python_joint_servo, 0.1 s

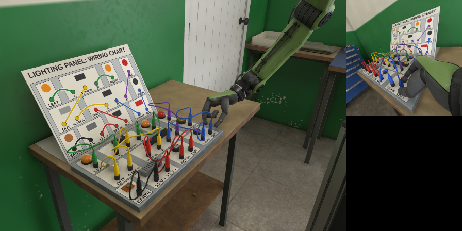R joints -38 33 67 33 87, 233 -370 879, 49 57 -67, 81 -58 9, 11, tips 15 29 124, 15 66 125, 7 44 73, -10 40 66. Torso joints 932. Camera 616 352 1332, -28 -84 -47, -95 32 1
arm.servo_j([-0.655, 0.573, 1.177, 0.579, 1.511])
arm.gripper.move(0.011)
arm.move_thumb(0.015, 0.029, 0.124)
arm.move_index(0.015, 0.066, 0.125)
arm.move_middle(0.007, 0.044, 0.073)
arm.move_ring(-0.010, 0.040, 0.066)
torso.move(0.932)

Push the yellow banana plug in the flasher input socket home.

arm.servo_j([-0.684, 0.615, 1.190, 0.611, 1.518])
arm.move_index(0.015, 0.065, 0.125)
arm.move_middle(0.006, 0.044, 0.073)
arm.move_ring(-0.010, 0.040, 0.065)
